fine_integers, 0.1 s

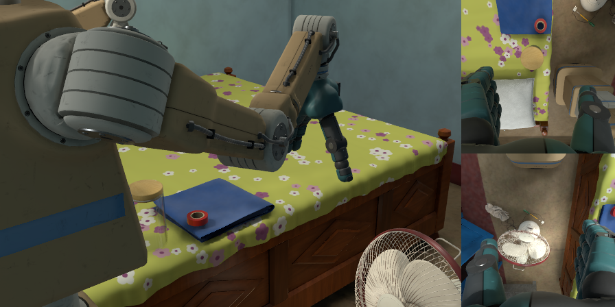R 614 26 370, -1 0 -100, 0 100 0, 156, tips 0 -96 181, 43 93 184, 14 93 184, -14 93 184, -43 93 184. L 423 465 406, 0 0 -100, 0 -100 0, 156, tips 0 97 180, 43 -93 183, 14 -93 183, -14 -93 183, -43 -93 183. Camera -193 -744 854, 56 73 -39, 79 -62 -3
61386,2579,36985,-30,-31298,63,15640,0,-9583,18063,4273,9287,18367,1425,9287,18367,-1424,9287,18367,-4273,9287,18367,42305,46536,40642,31390,-23,-66,15640,0,9658,18025,4273,-9337,18344,1424,-9337,18344,-1425,-9337,18344,-4273,-9337,18344

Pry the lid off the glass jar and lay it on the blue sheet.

61393,2546,34510,-40,-31276,80,15640,0,-9581,18064,4273,9284,18368,1424,9284,18368,-1425,9284,18368,-4273,9284,18368,42298,46457,38525,31406,-18,-52,15640,0,9658,18025,4273,-9337,18344,1424,-9337,18344,-1425,-9337,18344,-4273,-9337,18344
